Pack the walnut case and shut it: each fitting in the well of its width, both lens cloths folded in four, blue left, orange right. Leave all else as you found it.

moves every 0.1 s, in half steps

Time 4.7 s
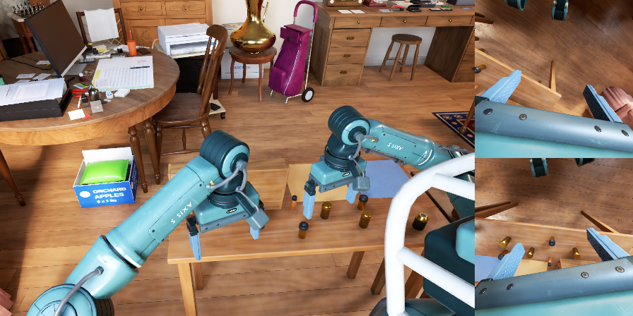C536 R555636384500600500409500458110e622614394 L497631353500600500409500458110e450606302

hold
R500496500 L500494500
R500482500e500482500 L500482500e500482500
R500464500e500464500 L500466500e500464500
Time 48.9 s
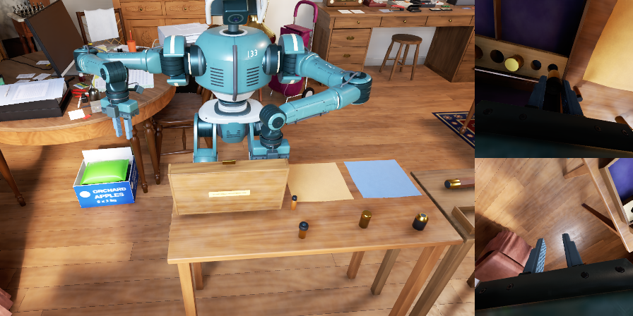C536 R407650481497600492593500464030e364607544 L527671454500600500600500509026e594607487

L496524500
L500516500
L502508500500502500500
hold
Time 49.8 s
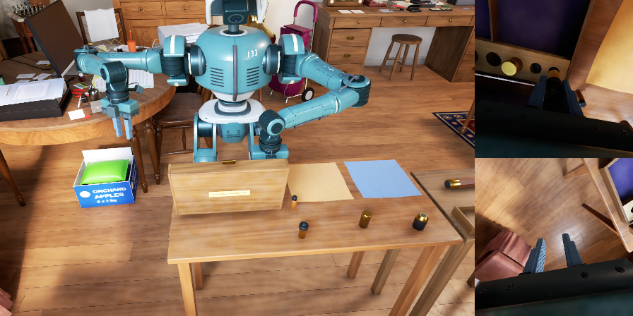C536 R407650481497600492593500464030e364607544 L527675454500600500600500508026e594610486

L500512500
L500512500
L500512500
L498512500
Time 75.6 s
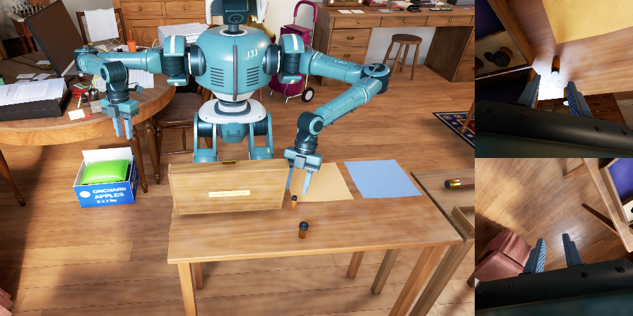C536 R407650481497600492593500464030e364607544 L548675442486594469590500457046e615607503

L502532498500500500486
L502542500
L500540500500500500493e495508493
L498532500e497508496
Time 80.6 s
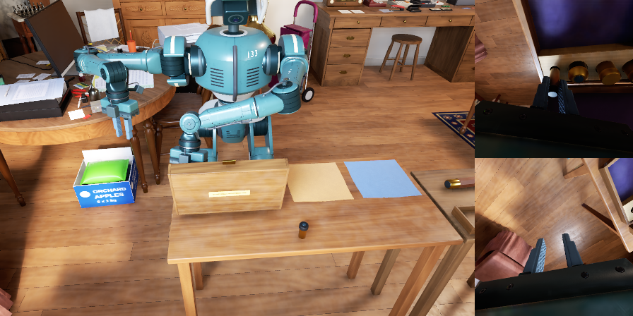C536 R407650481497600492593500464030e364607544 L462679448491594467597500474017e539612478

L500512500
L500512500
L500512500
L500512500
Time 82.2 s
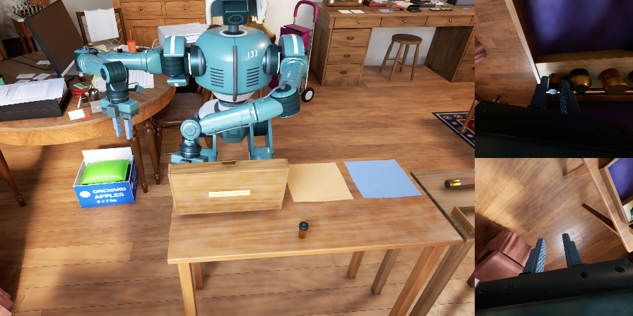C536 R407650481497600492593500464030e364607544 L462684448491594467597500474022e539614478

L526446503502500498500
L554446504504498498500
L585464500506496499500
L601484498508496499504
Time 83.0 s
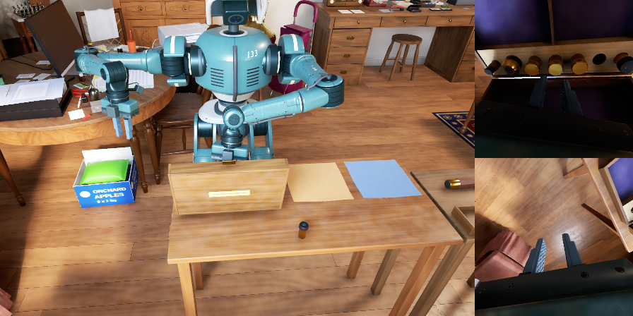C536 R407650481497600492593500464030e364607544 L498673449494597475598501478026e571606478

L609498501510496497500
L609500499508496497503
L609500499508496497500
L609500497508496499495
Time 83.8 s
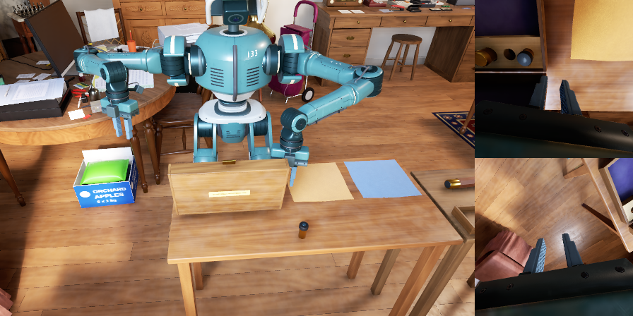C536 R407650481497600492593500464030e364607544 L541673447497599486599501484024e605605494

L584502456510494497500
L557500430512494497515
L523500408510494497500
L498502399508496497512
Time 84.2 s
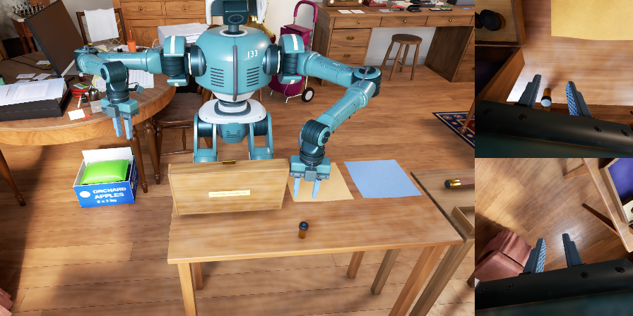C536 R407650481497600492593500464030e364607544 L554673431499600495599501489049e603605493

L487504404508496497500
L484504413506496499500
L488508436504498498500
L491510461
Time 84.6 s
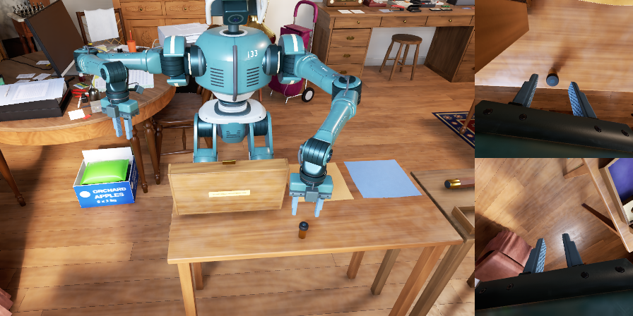C536 R407650481497600492593500464030e364607544 L551674415500600501600500491054e586609482

L494512479
L497512490498498500505
hold
L498502498
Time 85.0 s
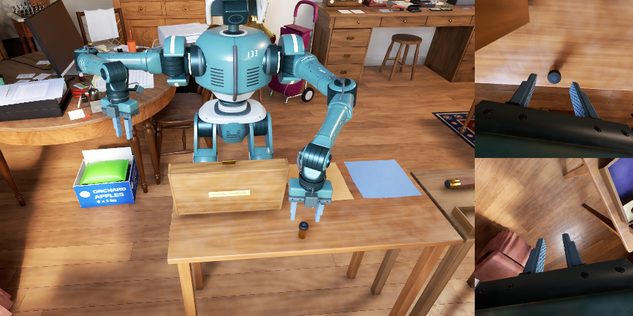C536 R407650481497600492593500464030e364607544 L551676413500600500600500492059e582610481

L498500500500502500497
hold
L500500500500500500500
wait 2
L502520500500500500489
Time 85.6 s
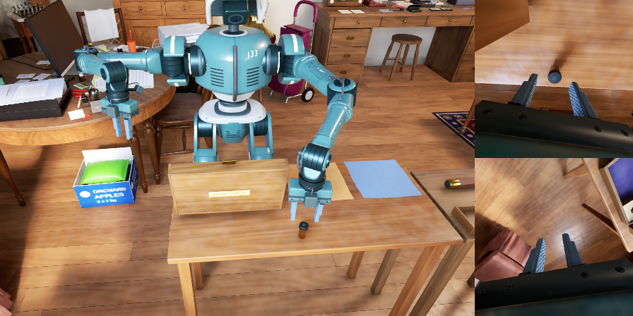C536 R407650481497600492593500464030e364607544 L551676413500600500600500491056e582610481

L504538500500500500484
L502544500
L500534498
L500524500
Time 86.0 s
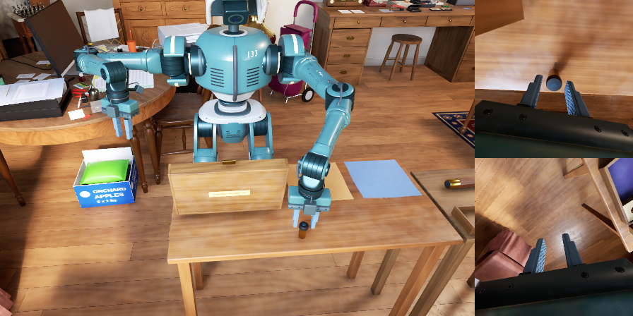C536 R407650481497600492593500464030e364607544 L551684413500600500600500491040e581614481

L502516500
L502508500
L502504500500500500503
hold
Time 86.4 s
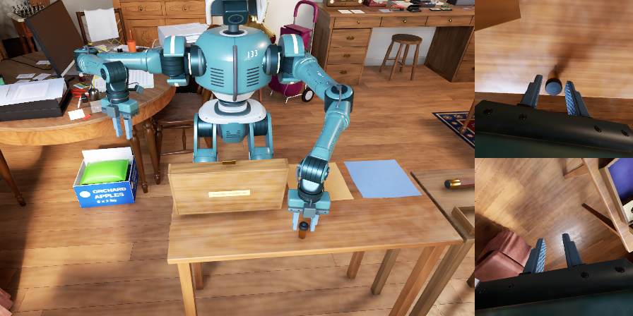C536 R407650481497600492593500464030e364607544 L551686413500600500600500491043e581615481

L500500500500500500476
hold
hold
hold
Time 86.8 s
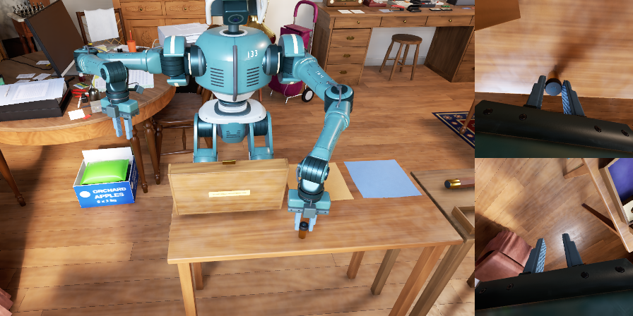C536 R407650481497600492593500464030e364607544 L551686413500600500600500491027e581615481

hold
hold
L500496500
L500476500500500500490
L502452500
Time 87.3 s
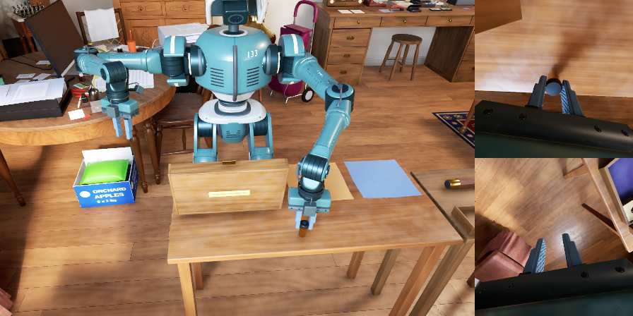C536 R407650481497600492593500464030e364607544 L551683413500600500600500491026e581615481

L503424508
L509414523
L522430551500496500500
L535464581502494500500
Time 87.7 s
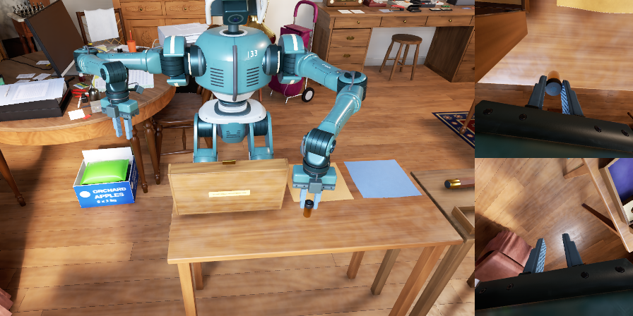C536 R407650481497600492593500464030e364607544 L555668421500600499600500493026e590606484

L543486598502494500500e596478560
L538496601502494500500e585484563
L518500599502492500500e569492559
L492502596502490500500e549494546
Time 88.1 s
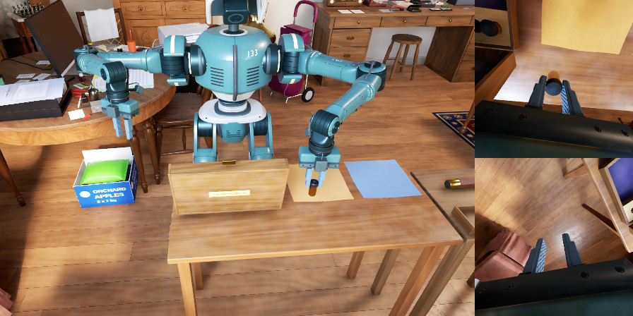C536 R407650481497600492593500464030e364607544 L561667441500600499600500498026e608603497

L451500573502490500500
L416500548502492500500
L394498524502494500500
L392498509500494500500
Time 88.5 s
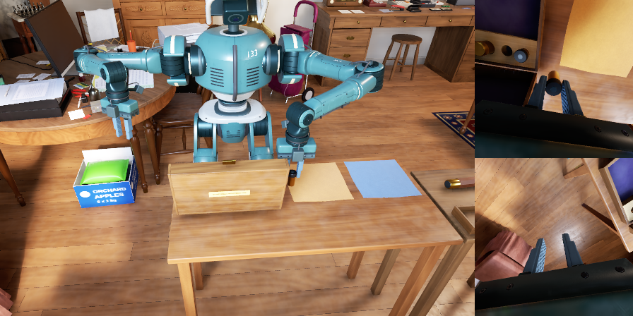C536 R407650481497600492593500464030e364607544 L546667450500600500600500503026e606602495

L391498505500494500500
L392500507500494500500
L402510508500494502500e428500459
L418522508500496502500
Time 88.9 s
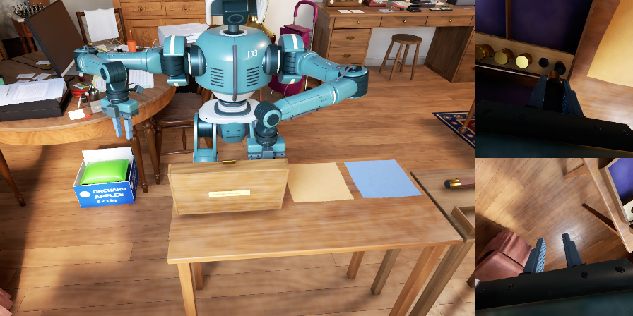C536 R407650481497600492593500464030e364607544 L524667452501600500600499508026e590602485

L451530504
L480534502
L496528502
L500518502
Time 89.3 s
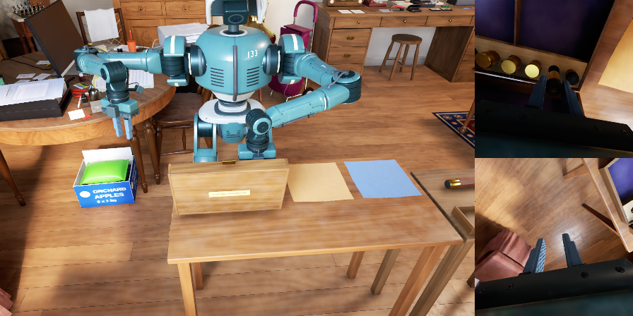C536 R407650481497600492593500464030e364607544 L517674453500600500600500508026e585605482

hold
hold
hold
L500502500
L500506500
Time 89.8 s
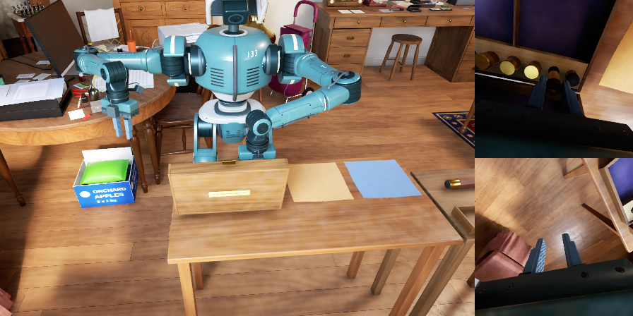C536 R407650481497600492593500464030e364607544 L517675453500600500600500508026e585605482

L500510500
L500512502
L498512502
L498512502
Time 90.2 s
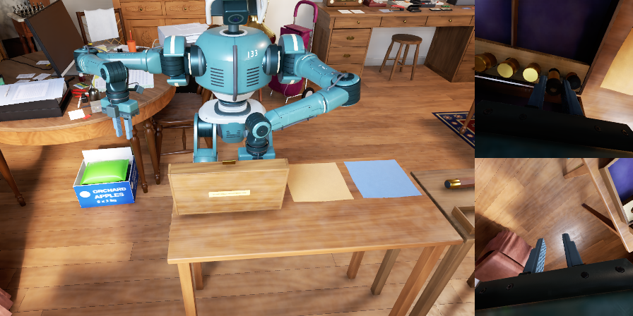C536 R407650481497600492593500464030e364607544 L517677453500600500600500508026e585606482

L500512500
L502512500
L502512500
L500512500
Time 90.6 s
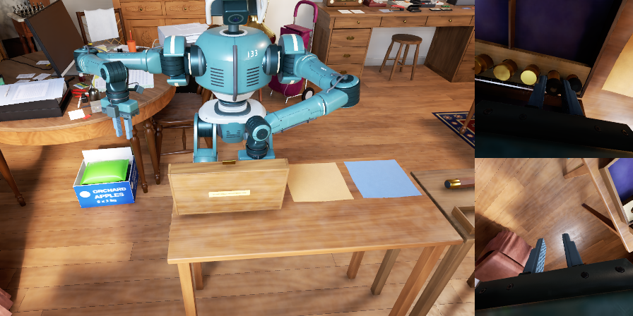C536 R407650481497600492593500464030e364607544 L517680453500600500600500508026e584608482

L500512500
L500510500
L500510500
L500512500
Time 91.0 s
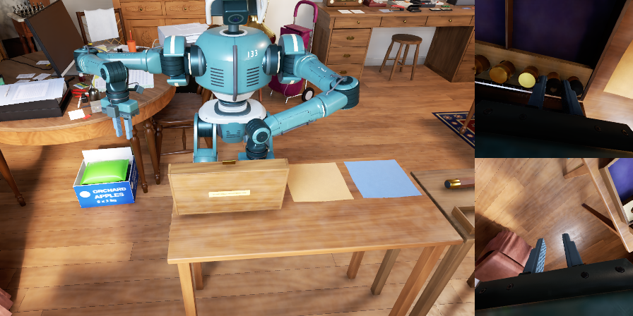C536 R407650481497600492593500464030e364607544 L517682453500600500600500508026e584609482

L500512500
L500512500
L500510500
hold
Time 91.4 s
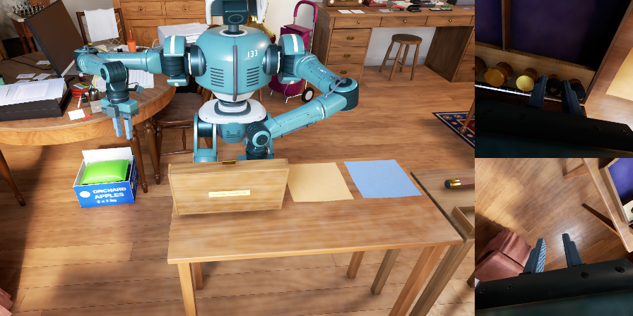C536 R407650481497600492593500464030e364607544 L517684453500600500600500508026e584610482

hold
R523504497500506498500 L500500500500500500514
R548510490502512496500 L500500500500500500505
R577516483504518497500
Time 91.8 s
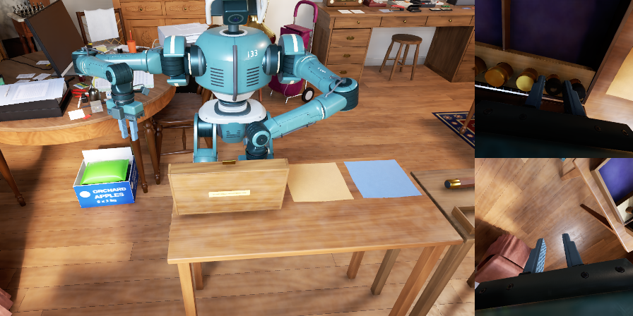C536 R414651480498600493591499458030e364607540 L517684453500600500600500508031e584610482

R597518479505522495500
R605518478503524494500e530502389
R607518479503526492500e537500390 L502496500
R609520479505526493500e547504391 L500478500
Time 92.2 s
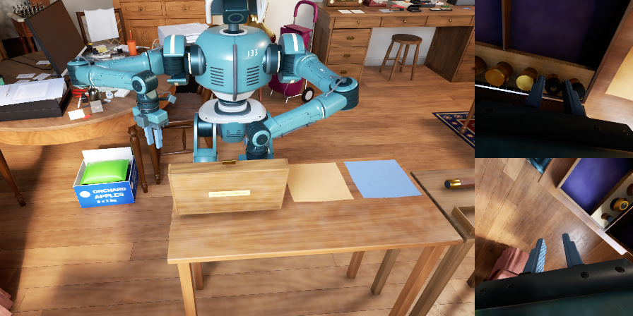C536 R436655475501600497582497443030e370608517 L517684453500600500600500508031e584610482

R609520479505526493500e555506396 L502456500500498500505
R609520479503526492500 L516444502500490500500
R607520479503526494500 L534448504502480502500
R612522477505524493500 L552472504503472504497
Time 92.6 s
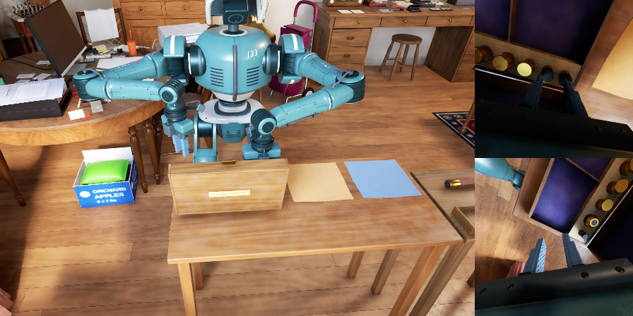C536 R459660471505600499570496428030e383610496 L522673454499600500598501518036e588605484

R612520475505524493500 L562494501505466505500
R612522475503526492500 L568504502505462505500
R610524475503526492500 L568504502505460505500
R610524475503526492500 L570506504505462505500e554500539
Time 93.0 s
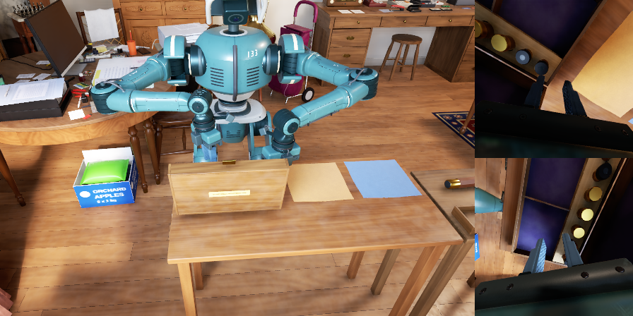C536 R483665465510599501555495417030e402614480 L536674454495600503590503544033e600606491

R610524473503524492500 L572508505505462505500e553502543
R610522473503524492500 L578510503505458507500e555502549
R610522475505526493500e594514471 L584512504505452507503
R608522477505526493500 L591512501505448507500
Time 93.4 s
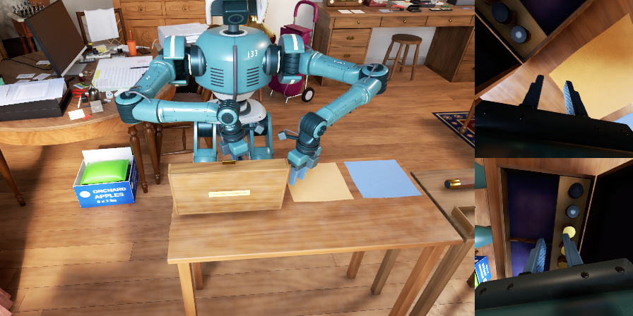C536 R507669460515599503538497408030e422617472 L553676455489599504570505571036e612606501

R607524481503526492500 L597514502507444507495
R607530483503526494500 L601520500507442507500
R605530480503526494500 L603520500507440507500
R605534482503524492500 L605522501507440507500
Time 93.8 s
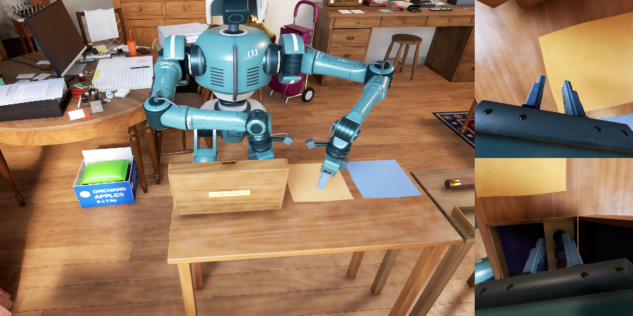C536 R529676456519598502521498402030e443621470 L575680455481598503534503594031e622609514

R603536482503524492500 L603520500507442507500
R594542485503524492500 L589522501505446507500
R580546486501522494500 L568524500505454507500
R552542488500514496500 L544528499504474502500
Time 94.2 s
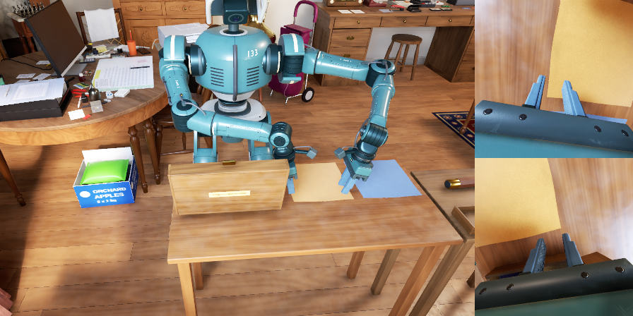C536 R547683454523597502506500400030e462625474 L591684455476597500500500600031e627611524

R526534489 L525530497
R509524493 L510526497
R502516496 L502516500498500500500
hold
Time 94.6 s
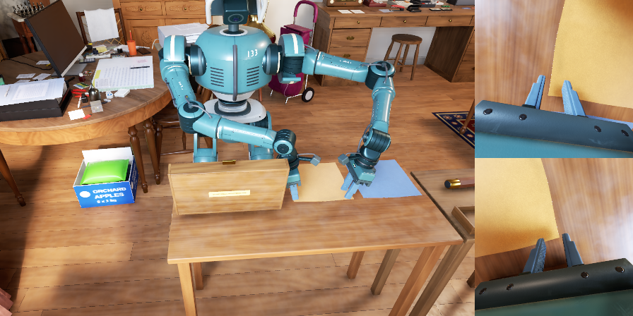C536 R550689453524597501504500400030e467628476 L594689455476597499496500600031e627612524

L500502500500500500500
R498500500
hold
hold
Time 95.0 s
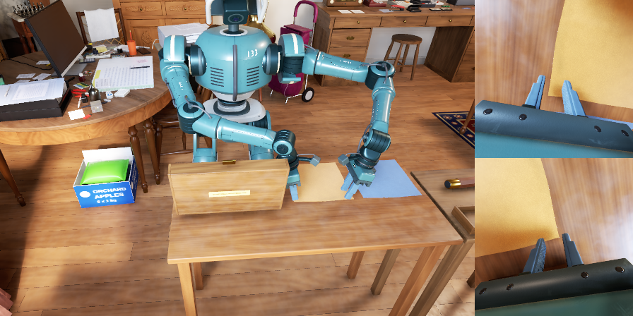C536 R550689453524597501504500400030e466628476 L594689455476597499496500600031e627612524

B499502500
B498506500
B496512501
B494517501
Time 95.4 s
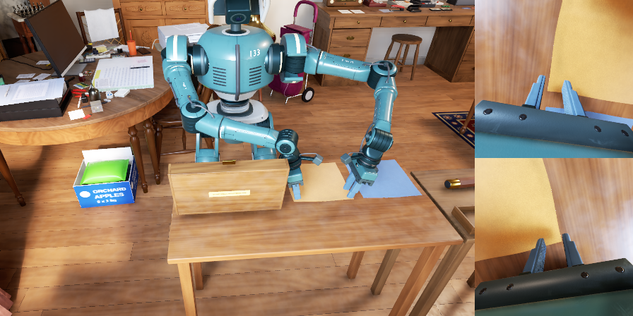C536 R554689454524597501504500400030e469628477 L597689456476597499496500600031e629612525

B492521501
B491524501
B490528502
B489531502
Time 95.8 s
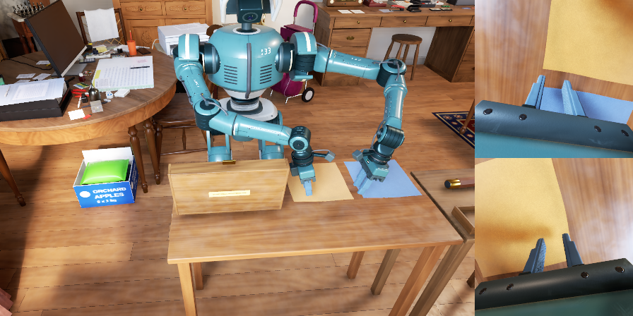C536 R565689459524597501504500400030e479628481 L608689461476597499496500600031e639612530

B488534502
B487536501
B486538501
B486538502
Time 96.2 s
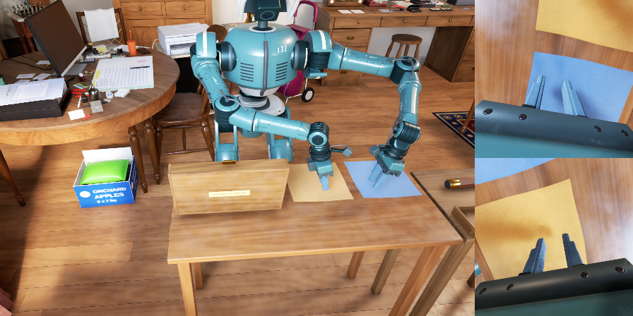C536 R580689466524597501505500400030e494628488 L624689469476597499495500600031e654612537

B486538502
B486538502
B487537502
B488535502
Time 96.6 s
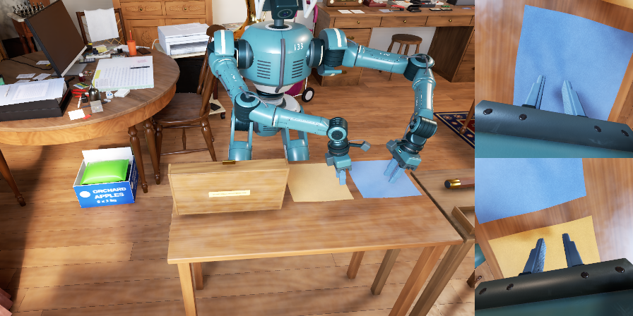C536 R597689473524597501505500400030e510628495 L640689476476597499495500600031e670612544

B488533502
B489530501
B490527501
B492523501
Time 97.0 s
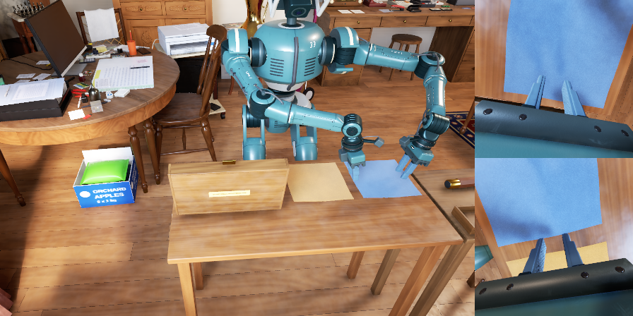C536 R609689479524597501506500400030e523628500 L653689482476597499494500600031e683612551

B493519501
B495515501
B496510501
B498505500
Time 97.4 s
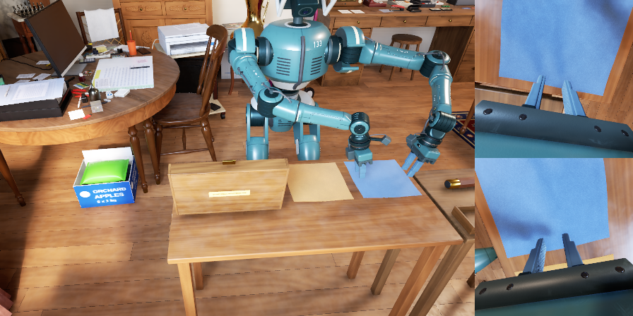C536 R615689482524597501506500400030e530628503 L658689485476597499494500600031e690612554

hold
hold
hold
hold
R500506500 L498506500
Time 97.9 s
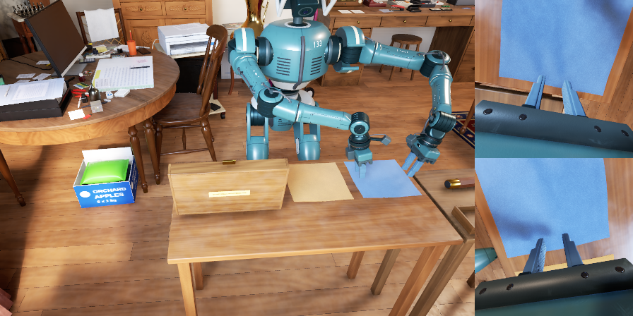C536 R615689482524597501506500400030e530628503 L658689485476597499494500600031e690612554

R496526501 L493526503
R492542503500498500500 L489542505500498500500
R493534503 L492534503
R500516500500500500492 L496516501500500500492
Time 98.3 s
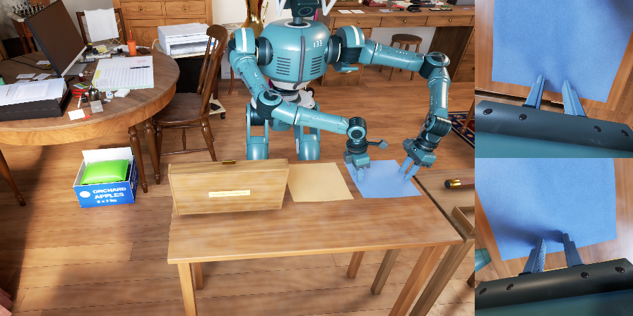C536 R614694482525597501507500400030e529631504 L657694485476597498493500600031e689614553

R498514498 L500514502
R498512498500500502490 L502510498502500500490
R497510495 L503510496500500500490
R497510495502500502491 L503508496500500500491
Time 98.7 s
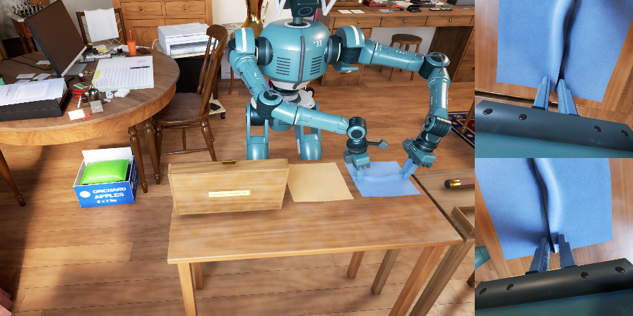C536 R614694482525597501507499400017e530631504 L656694485476597498494500600014e689614553

R497508493
R499508494 L503506496
R499508494500500500495
L503506496500500500495
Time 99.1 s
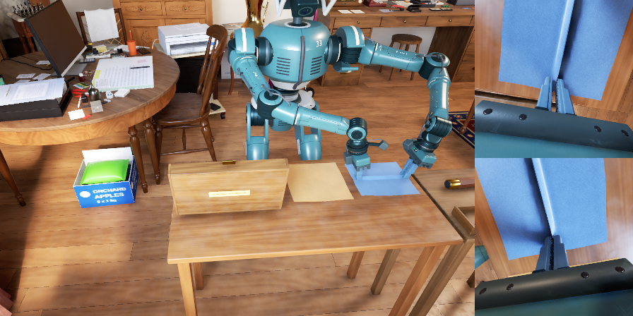C536 R614694481524597502507500400002e530631504 L657694484476597498494500600008e689614552

hold
hold
R498504498 L502504498
R499486492 L501486494
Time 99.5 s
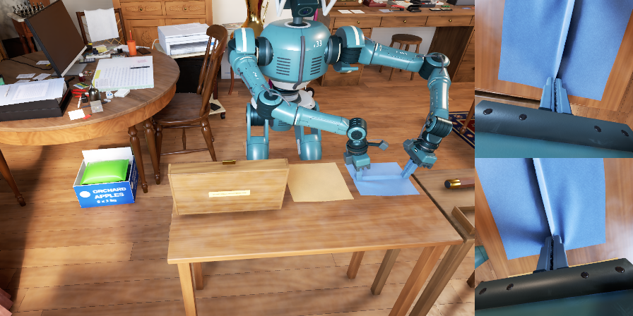C536 R614694481525597502507500400002e530631504 L657694484476597498494500600002e689614552

R500462486 L502462488
R501436480 L501436480
R500422474 L502426474
R501422464 L501422462
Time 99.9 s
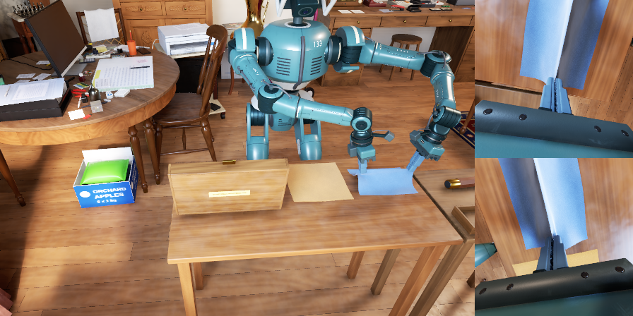C536 R614680476524597502507500400002e530624502 L657681479476597498494500600002e689611551

R502430458 L502428456
R502446470 L503442468
R501466490498500502500 L501464490
R499502522492500501500 L501500524494500499500
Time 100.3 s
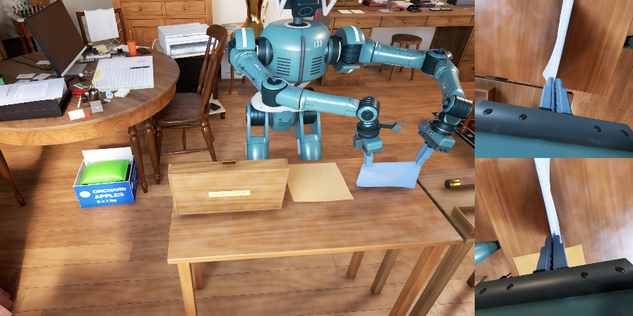C536 R614670471524597501507499400002e533618502 L657670474476597498494501600002e687608547

R497534552488500500500 L500532555488500498500
R496548570484500498500 L500548569484500500500
R494548572484500498500 L498548568482500499500
R492546570482500497500 L494550568482500499500
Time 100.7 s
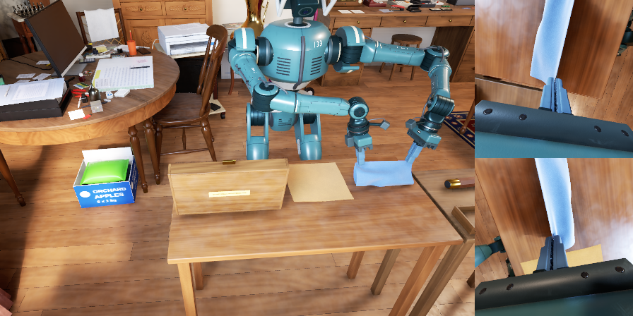C536 R613679484525596491507489401002e525622500 L657678486477597488494511599002e693610562

R493548566482500499500 L494548568482498499500
R495546562482500499500 L495548564480498499500
R498542556482500499500 L496544558480500497500
R498534544484500500500 L497534546484500498500
